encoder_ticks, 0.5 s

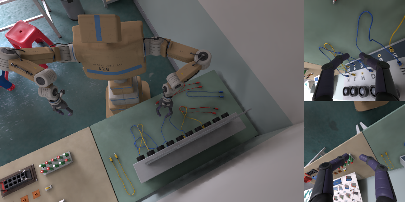R joints 148 39 -122 120 -75 28 89, 370 -298 1083, 20 -5 -98, 26 97 0, 25, tips 0 -21 146, 0 21 146. L joints 113 62 -116 133 -57 -20 45, 399 291 930, 47 -17 -87, 36 93 1, 24, tips 0 21 146, 0 -20 147. Torso joints 483. Base. Camera 730 169 2144, -34 4 -94, 11 99 1
3734,2489,656,3415,1200,2362,3065,25,0,-21,146,0,21,146,3328,2750,724,3564,1396,1815,2561,24,0,21,146,0,-20,147,483,0,0,2048

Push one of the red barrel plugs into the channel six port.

3733,2488,655,3414,1200,2362,3065,25,0,-22,146,0,21,146,3267,2959,712,3624,1480,1901,2140,25,0,21,146,0,-20,147,483,0,0,2048
